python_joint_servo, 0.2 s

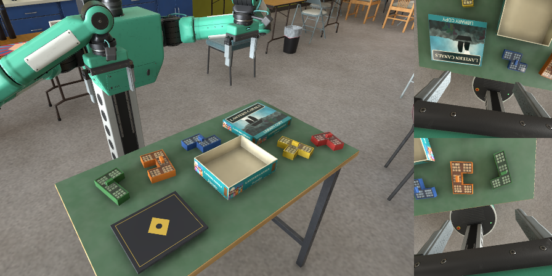R joints 93 46 -62 118 -72 115 -103, 452 -206 306, 0 0 -100, 0 -100 0, 110. L joints 98 47 -68 104 103 -115 62, 529 243 328, 0 0 -100, 0 -100 0, 110. Torso joints 605. Base. Camera 1210 -463 681, -63 51 -59, 63 78 0
right.servo_j([1.627, 0.798, -1.080, 2.067, -1.264, 2.011, -1.795])
right.gripper.move(0.110)
left.servo_j([1.713, 0.814, -1.188, 1.817, 1.802, -2.012, 1.075])
left.gripper.move(0.110)
torso.move(0.605)
base.move(0.000, 0.000, 0.000)

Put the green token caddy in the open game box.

right.servo_j([1.624, 0.795, -1.084, 2.057, -1.270, 2.011, -1.803])
left.servo_j([1.710, 0.810, -1.191, 1.807, 1.797, -2.011, 1.067])
base.move(0.030, 0.010, 0.000)
